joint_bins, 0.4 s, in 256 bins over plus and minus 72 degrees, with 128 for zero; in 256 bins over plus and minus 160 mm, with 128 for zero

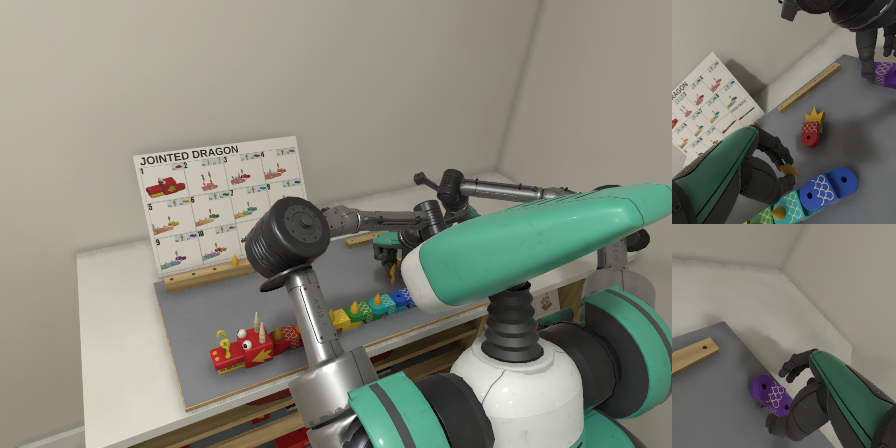R joints 142 50 -123 92 75 -93 111, 629 -360 62, 0 2 -100, 28 -96 -1, 54, tips 15 12 124, 24 81 125, 6 81 125, -10 40 66, -21 39 60. L joints 146 7 -108 100 84 -72 95, 531 -102 100, 0 -2 -100, -100 -1 0, 9, tips 15 -35 124, 23 -59 125, 6 -59 125, -10 -42 56, -22 -42 51. Torso joints 82. Base. Camera -130 419 726, 75 -41 -53, -45 -89 6

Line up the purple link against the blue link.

127 129 128 128 127 128 130 121 128 132 128 128 124 128 128 124 128 128 128 128 128 128 128 129 128 128 133 127 127 133 0 128 129 128 128 128 128 128 128 128 128 127 127 128 128 128 128 128 128 128
